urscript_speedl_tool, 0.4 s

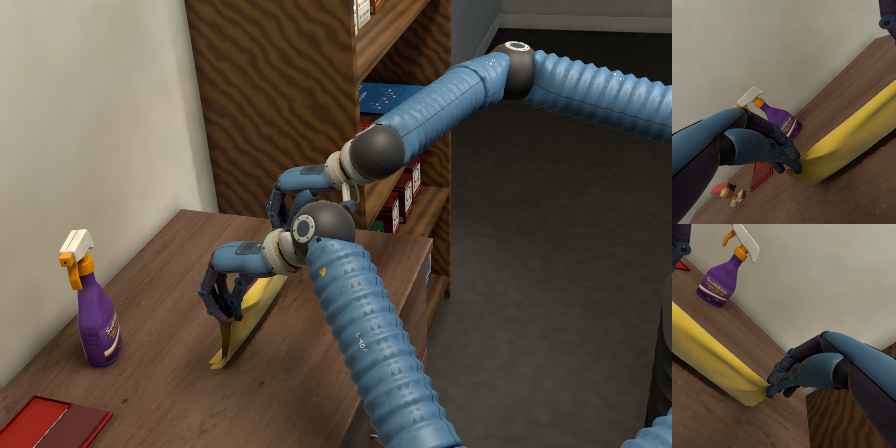R -134 718 1204, -33 94 11, -89 -35 31, 0, tips 14 31 144, 22 44 143, 6 41 142, -10 42 138. L -208 718 995, -33 94 11, 89 35 -31, 0, tips 14 -31 144, 22 -45 142, 7 -44 143, -10 -42 138. Camera 1724, -3 50 86, 100 7 0

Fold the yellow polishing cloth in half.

speedl(in_tool([0.000, -0.173, 0.047, -0.21, -0.02, -0.01]), a=5) # right
rq_move(255) # right
set_thumb([0.000, 0.000, 0.000]) # right
set_index([0.000, 0.000, 0.000]) # right
set_middle([0.000, 0.000, 0.000]) # right
set_ring([0.000, 0.000, 0.000]) # right
speedl(in_tool([-0.001, 0.171, 0.047, 0.21, 0.00, -0.01]), a=5) # left
rq_move(255) # left
set_thumb([0.000, 0.000, 0.000]) # left
set_index([0.000, 0.000, 0.000]) # left
set_middle([0.000, 0.000, 0.000]) # left
set_ring([0.000, 0.000, 0.000]) # left
